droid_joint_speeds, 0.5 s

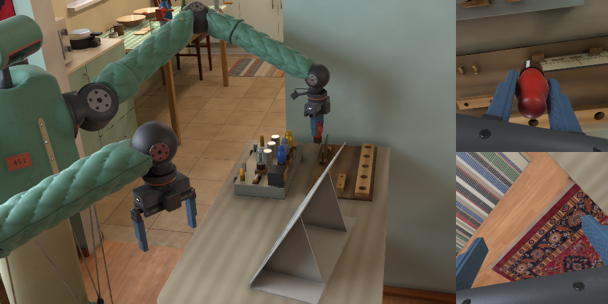R joints 89 17 -70 88 -92 110 -109, 797 68 330, 0 0 -100, 0 100 0, 110. L joints 36 116 -62 94 110 -67 -5, 395 943 150, 0 1 -100, -26 97 1, 33. Torso joints 582. Base. Camera 1647 -378 972, -73 53 -44, 62 78 -8

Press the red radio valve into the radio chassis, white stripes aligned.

[0.00, -0.01, 0.00, -0.01, 0.00, 0.00, -0.01, 0.00, 0.19, 0.29, -0.41, 0.25, 0.05, 0.21, -0.51, 0.79, 0.000, 0.000, 0.000, 0.002]
